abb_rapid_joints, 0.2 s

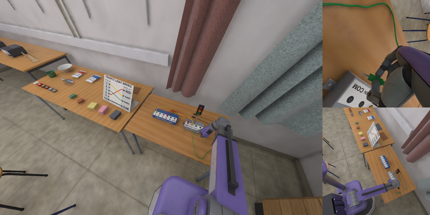R joints 4 74 74 27 -82 168, 593 58 82, 53 40 -75, -85 22 -48, 0, tips 18 36 104, 19 58 104, 7 33 77, -8 30 70, -17 31 62. Torso joints 709. Base. Head 23 49. Camera 28 202 926, 61 26 -75, 39 -92 0
MoveAbsJ [3.6,73.7,74.4,26.7,-82.2,168.3], vmax, fine, tool0;
g_MoveTo 0.0;
Set_thumb [17.7,36.2,103.6];
Set_index [18.8,58.2,104.0];
Set_middle [6.9,33.5,77.1];
Set_ring [-8.0,29.7,69.7];
Set_little [-17.1,30.8,62.2];
Set_torso [709.1];
Set_base [0.0,0.0,0.0];
Set_head [23.0,48.6];

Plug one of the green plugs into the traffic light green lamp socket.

MoveAbsJ [5.8,72.8,76.5,35.9,-81.0,167.8], vmax, fine, tool0;
Set_thumb [17.6,37.1,102.5];
Set_index [19.0,55.6,102.3];
Set_middle [6.7,33.5,77.3];
Set_ring [-8.5,29.7,68.2];
Set_little [-17.0,31.2,62.4];
Set_head [22.9,48.6];
